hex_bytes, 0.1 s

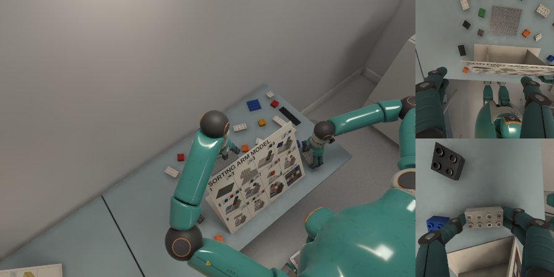R 364 1112 532, 0 100 0, 33 0 -94, 59, tips 0 -39 146, 12 37 147, -12 37 147. L -33 778 362, 0 100 0, 80 0 60, 126, tips 0 75 145, 12 -74 147, -12 -74 147. Base. Camera 1932, -8 86 51, 100 9 0

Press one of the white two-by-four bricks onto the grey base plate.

800800800800800800AA080084A7EB8007BB7ED8007BB7ED800800800800800800000800800800800800800800800800800800800
